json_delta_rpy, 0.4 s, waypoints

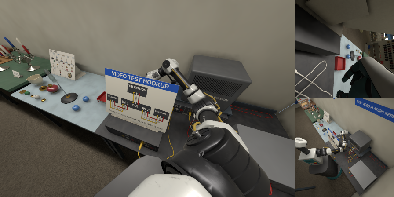R 531 -443 197, 56 -11 -82, 18 98 -1, 10, tips 14 29 124, 15 65 126, 6 44 74, -10 40 66, -21 39 60. Base. Head -38 45. Camera 67 -56 669, 53 -43 -73, -62 -79 1

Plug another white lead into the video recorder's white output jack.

{"arm": {"position": {"x": 2.2, "y": 1.8, "z": -40.3}, "rotation": {"roll": 0.5, "pitch": -0.3, "yaw": 0.0}, "grip": 0.00, "thumb": {"thumb_x": 1.6, "thumb_y": 9.8, "thumb_z": -2.4}, "index": {"index_x": 1.4, "index_y": -10.4, "index_z": -3.3}, "middle": {"middle_x": 0.0, "middle_y": 0.0, "middle_z": -2.5}, "ring": {"ring_x": 0.0, "ring_y": 0.0, "ring_z": -2.4}, "little": {"little_x": 0.0, "little_y": 0.0, "little_z": -2.2}}, "base": {"forward": 0.0, "left": -0.1, "turn_left": 0.0}}
